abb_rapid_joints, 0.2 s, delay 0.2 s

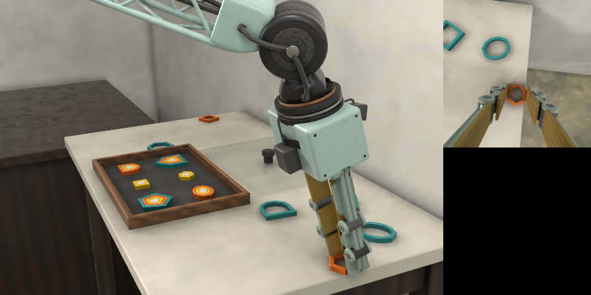R joints 28 83 29 9 54 -30, 1100 -515 30, 27 -1 -96, -3 -100 0, 43. Torso joints 230. Camera 647 -1132 459, 36 87 -33, 92 -39 -3
MoveAbsJ [27.7,83.4,28.5,8.6,54.2,-30.3], vmax, fine, tool0;
g_MoveTo 43.3;
Set_torso [230.0];

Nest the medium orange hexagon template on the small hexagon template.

MoveAbsJ [27.4,79.4,33.6,8.5,52.7,-29.6], vmax, fine, tool0;
g_MoveTo 32.2;
